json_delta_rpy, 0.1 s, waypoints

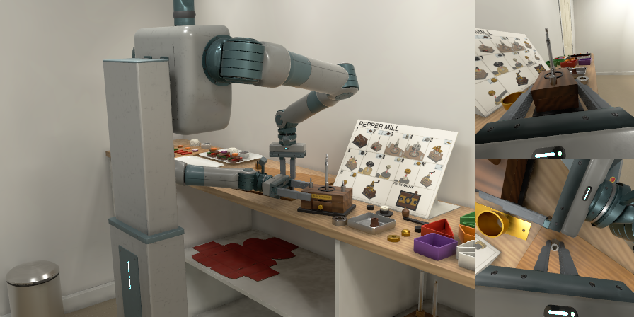R 538 100 34, 0 0 -100, -59 81 0, 20. L 492 -78 58, 40 -91 -9, -92 -40 0, 100. Base. Camera -842 -1400 607, 59 78 -22, 79 -61 -3

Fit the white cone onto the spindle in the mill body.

{"right": {"position": {"x": 0.5, "y": -0.5, "z": 11.2}, "rotation": {"roll": 0.2, "pitch": 0.2, "yaw": -0.2}, "grip": 0.06}, "left": {"position": {"x": 1.0, "y": -0.1, "z": -0.3}, "rotation": {"roll": 0.0, "pitch": -0.3, "yaw": 0.6}, "grip": 0.70}, "base": {"forward": 0.3, "left": 0.0, "turn_left": 0.0}}
